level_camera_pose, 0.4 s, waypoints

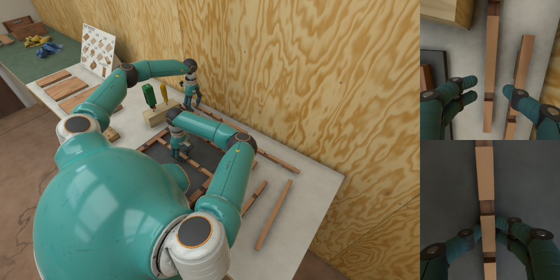R -149 764 617, 0 100 0, -64 0 -77, 12, tips 0 -17 145, 12 12 145, -12 12 146. L -111 731 938, 0 100 0, 64 0 76, 34, tips 0 26 146, 12 -25 147, -12 -25 147. Base. Camera 794, -2 73 68, 100 3 0
R463691404500600500436500423012t500500500i500500500m500500500 L472683484500600500564500576034t500500500i500500500m500500500 B500500500

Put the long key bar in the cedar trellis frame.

R463692404500600500436500423000t500522490i500482492m500482491 L472684485500600500564500576034
